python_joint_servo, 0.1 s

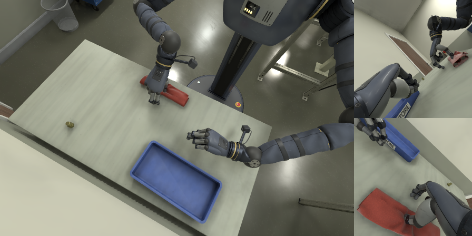R joints 33 45 -46 124 27 -85 52, 487 -174 898, 1 1 -100, 100 7 1, 48, tips 15 15 124, 24 78 126, 6 78 125, -10 40 66, -21 39 60. L joints 69 39 -103 78 -150 -43 -147, 577 27 932, 30 -77 -56, -4 57 -82, 0, tips 15 -43 125, 24 -50 125, 6 -49 125, -10 -41 62, -22 -40 56. Torso joints 707. Camera 756 48 1536, -33 -16 -93, -54 84 5
right.servo_j([0.578, 0.777, -0.808, 2.172, 0.466, -1.475, 0.915])
right.gripper.move(0.048)
right.move_thumb(0.015, 0.015, 0.124)
right.move_index(0.024, 0.078, 0.126)
right.move_middle(0.006, 0.078, 0.125)
right.move_ring(-0.010, 0.040, 0.066)
right.move_little(-0.021, 0.039, 0.060)
left.servo_j([1.211, 0.675, -1.799, 1.359, -2.622, -0.746, -2.562])
left.gripper.move(0.000)
left.move_thumb(0.015, -0.043, 0.125)
left.move_index(0.024, -0.050, 0.125)
left.move_middle(0.006, -0.049, 0.125)
left.move_ring(-0.010, -0.041, 0.062)
left.move_little(-0.022, -0.040, 0.056)
torso.move(0.707)

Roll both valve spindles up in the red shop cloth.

right.servo_j([0.594, 0.759, -0.809, 2.130, 0.466, -1.458, 0.896])
right.gripper.move(0.045)
right.move_thumb(0.015, 0.018, 0.124)
right.move_index(0.024, 0.077, 0.125)
left.servo_j([1.211, 0.673, -1.800, 1.356, -2.622, -0.748, -2.560])
left.move_thumb(0.015, -0.049, 0.123)
left.move_index(0.023, -0.047, 0.124)
left.move_middle(0.006, -0.048, 0.124)
left.move_ring(-0.010, -0.041, 0.061)
left.move_little(-0.021, -0.040, 0.056)
